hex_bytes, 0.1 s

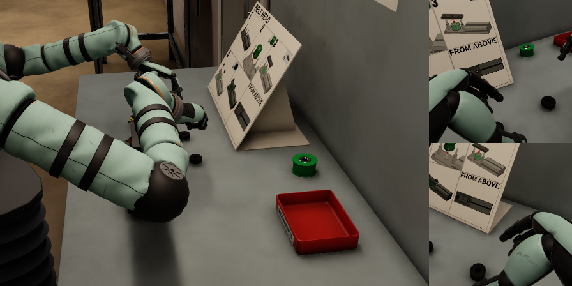R -62 551 1119, -15 81 57, 97 -1 26, 43, tips 13 1 105, 13 78 105, 5 36 62. L -120 553 1263, 11 81 -57, -98 0 -18, 34, tips 13 -7 105, 13 -71 106, 5 -36 62. Base. Camera 664, 0 47 88, 100 0 0

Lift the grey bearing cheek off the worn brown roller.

7BB7A87B48137F17F86BC80080080080080080080080080085A8F2831800800800918800800800800800800800800800800800800
